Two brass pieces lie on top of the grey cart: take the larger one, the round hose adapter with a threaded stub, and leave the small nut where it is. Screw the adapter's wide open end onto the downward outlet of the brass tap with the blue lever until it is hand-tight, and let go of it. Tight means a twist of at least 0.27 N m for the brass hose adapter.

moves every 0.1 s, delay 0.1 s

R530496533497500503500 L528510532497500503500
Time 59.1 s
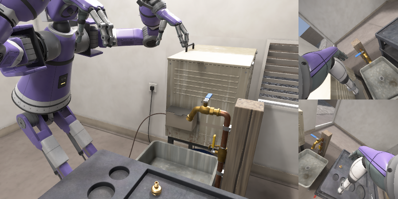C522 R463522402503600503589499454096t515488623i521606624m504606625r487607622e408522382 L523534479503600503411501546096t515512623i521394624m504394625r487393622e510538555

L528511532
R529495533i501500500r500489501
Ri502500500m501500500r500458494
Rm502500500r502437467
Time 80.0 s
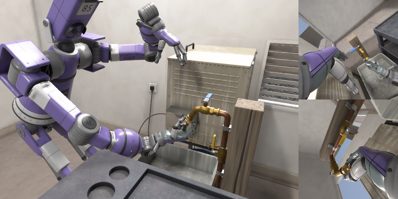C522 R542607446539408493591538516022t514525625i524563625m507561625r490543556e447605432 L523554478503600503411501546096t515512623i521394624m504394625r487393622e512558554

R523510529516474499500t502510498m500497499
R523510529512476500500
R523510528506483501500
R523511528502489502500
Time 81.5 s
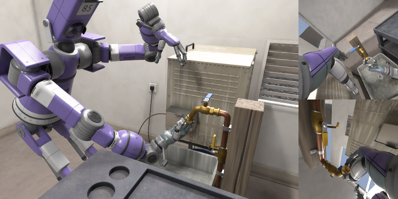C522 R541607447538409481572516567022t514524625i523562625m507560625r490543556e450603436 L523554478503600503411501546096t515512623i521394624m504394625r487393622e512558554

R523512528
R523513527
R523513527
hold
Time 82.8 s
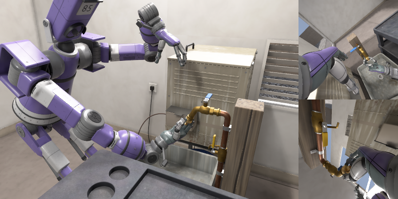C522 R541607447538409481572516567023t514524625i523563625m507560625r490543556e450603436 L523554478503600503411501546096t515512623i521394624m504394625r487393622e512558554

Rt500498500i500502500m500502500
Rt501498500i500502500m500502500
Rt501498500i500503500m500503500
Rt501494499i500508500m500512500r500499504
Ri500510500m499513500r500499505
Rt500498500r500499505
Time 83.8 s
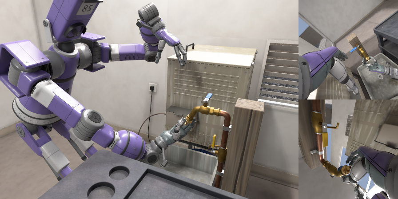C522 R541607447538409481572516567043t515517625i524576625m506576625r490541564e450603436 L523554478503600503411501546096t515512623i521394624m504394625r487393622e512558554

R523511525485527508500
R523511524480540511500
R523510525477546512500
R524510528475548513500
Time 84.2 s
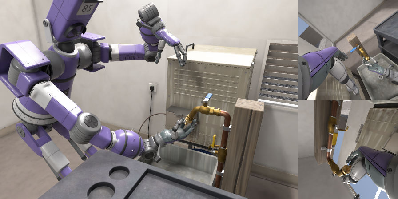C522 R541607446537409480589529535043t515517625i524576625m506576625r490540566e447605433 L523554478503600503411501546096t515512623i521394624m504394625r487393622e512558554

R524510528475548515500
R523510528476545516500t500505500i500496500m500497501
R522510528480536515500t500506500i500495500m500496501
R522510528485526513500i500495500m500495500
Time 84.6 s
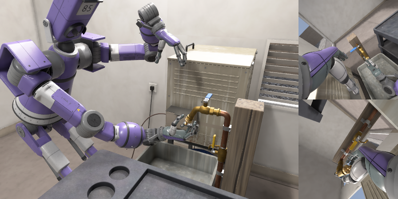C522 R541607446539410482581543461041t515519625i524575625m506575625r490540566e448608450 L523554478503600503411501546096t515512623i521394624m504394625r487393622e512558554

R523509528490515509500t500505500i500495500m500494500
Rt500505500i500495500m500494500
Rt500505500i500495500m500495500
R524509527497499503500t500505500i500495500m500494500
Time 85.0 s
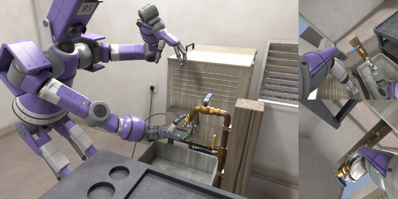C522 R541608446543412481564545437028t515525625i524568625m506568626r490540566e451604461 L523554478503600503411501546096t515512623i521394624m504394625r487393622e512558554

R524509528497498503500t501504499i500498500m500498499
R524509527499493501500t501509498i499496499m500496498r500500498
R524510527506478494500t501514496i499494498m500493497r500500497e494507466
R525511528513464489500t501514496i499493498r500500497e492506453
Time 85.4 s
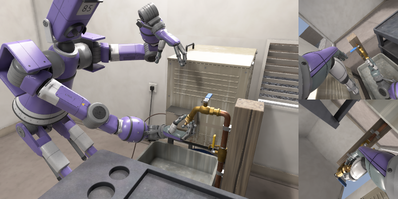C522 R541607446543412481567545442024t515527625i524566626m506566626r490540565e450606458 L523554478503600503411501546096t515512623i521394624m504394625r487393622e512558554

R525512528517456491500t502514496i499492498m499491497r500500497e489503450
R524511528517452493500r500500497e490498452
R523511528516452494500t502515496r500500497
R524512528515453494500r500500497
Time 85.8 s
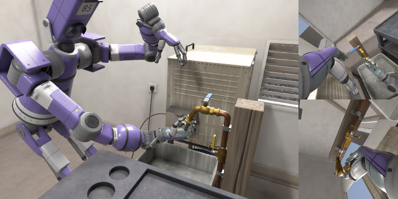C522 R541607446537409480592539495022t514528624i524565625m506565625r490540562e447607438 L523554478503600503411501546096t515512623i521394624m504394625r487393622e512558554

R524511528514456496500
R523511528514458498500t502514496i499493498m500495498r500501498
R523511528512466501500t501506498i499497499m500498499r500501500
R523511529508475504500t501500500i500501500m500501500r500500501e503502514
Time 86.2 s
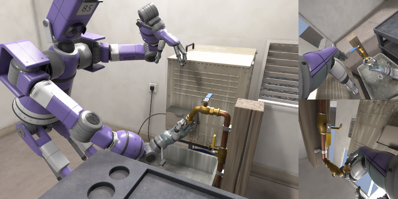C522 R541607445539410480572516568022t514528624i524565625m505564625r490540558e450603434 L523554478503600503411501546096t515512623i521394624m504394625r487393622e512558554

R523511529503485505500t501499500m500501500e500504509
R523511528499493504500t501499500i500502500m500502500e500503507
Rt501499500i500503500m500502500
R524509527495501503500t501498500i500504500m500504500
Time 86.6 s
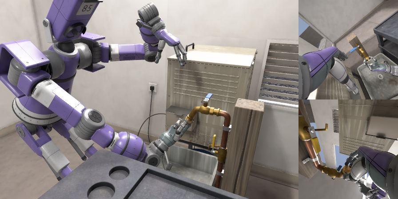C522 R541608446545413480552507585027t513524625i524567626m505566625r490541559e450603439 L523554478503600503411501546096t515512623i521394624m504394625r487393622e512558554

R525510527489514503500t501495500i500506500m500506500r500500503
R525510527481532503500i500504500r500500505
R525510528477541505500t501498500m501503500r500500505
R524510528476544509500r500500504
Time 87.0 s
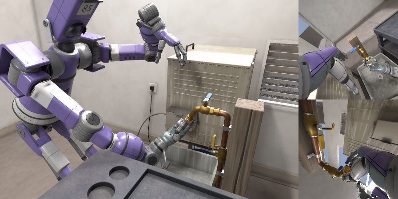C522 R541608446540411480570515570037t515520625i524573626m505572625r490540562e448605435 L523554478503600503411501546096t515512623i521394624m504394625r487393622e512558554

R524510528477544512500t500501500
R524510527477545513500e500508522
R523510528476546513500e511498532
R523510528476545514500t500502500i500499500m500499500e516492544
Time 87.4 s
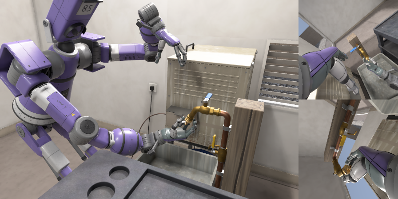C522 R541607446537409480593537505038t515520625i524573626m506573625r490540566e445610439 L523554478503600503411501546096t515512623i521394624m504394625r487393622e512558554

R523510528478540515500t500506500i500494500m500495500e515490547
R522509528482532515500e512488542
R522509527487521512500t500505500i500494500m500495500e508489530
R523508527492510507500t500505500i500494500m500495500e505493517
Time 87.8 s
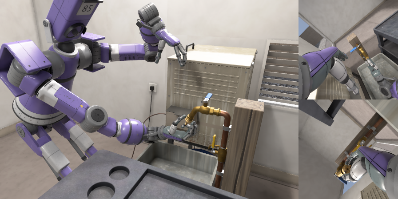C522 R541608446542411482571545445029t515525625i524568626m506569625r490540566e450606456 L523554478503600503411501546096t515512623i521394624m504394625r487393622e512558554

Rt500501500i499499500m500495500
Rt500504499i499497499m500498499
R523509528497499503500t501510497i499494498m500497498r500500498
R523509528497498503500t501511497m500496498r500500497
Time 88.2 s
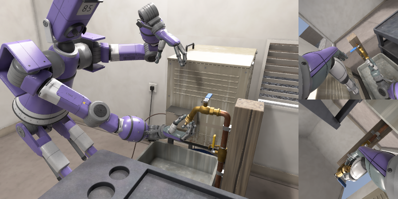C522 R541608446543412481564545438025t515526625i524567626m506567626r490540566e452604461 L523554478503600503411501546096t515512623i521394624m504394625r487393622e512558554

R524510527502488498500e496506477
R525510527510472492500m500495498r500500497e493507461
R525510527515459489500t501508498r500500497e490506450
R525510527516454491500t502510497i499493498e489502451
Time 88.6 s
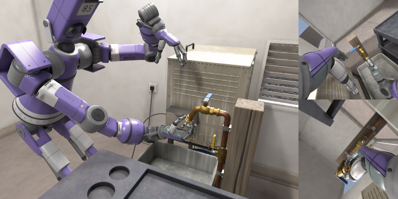C522 R541607446540410480579544457024t514528624i524567626m507567625r490540562e450607451 L523554478503600503411501546096t515512623i521394624m504394625r487393622e512558554

R525510527516452493500t502511497m499494498r500500497
R524509527516452494500t502513496i498493498
R524510528515455496500t503514496i498493498r500501497
R524511528513459498500i498492498
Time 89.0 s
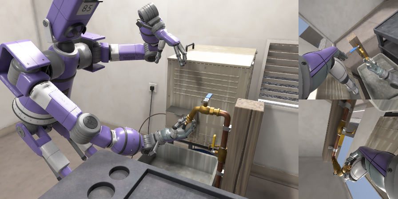C522 R541607446537409480590530531023t514528624i525566625m506565625r490540559e447605434 L523554478503600503411501546096t515512623i521394624m504394625r487393622e512558554

R524511528512463499500
R524510528510470501500r499501499e506501520
R524509528507478504500e502503513
R523511528502488505500e500502506
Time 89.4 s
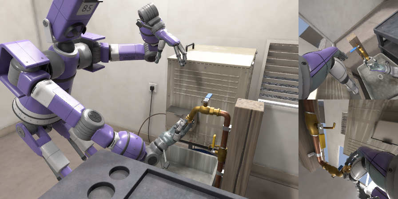C522 R541607446541411480562511578023t514527624i524565625m506565624r490542557e450603437 L523554478503600503411501546096t515512623i521394624m504394625r487393622e512558554

R524510528
hold
hold
R524510527
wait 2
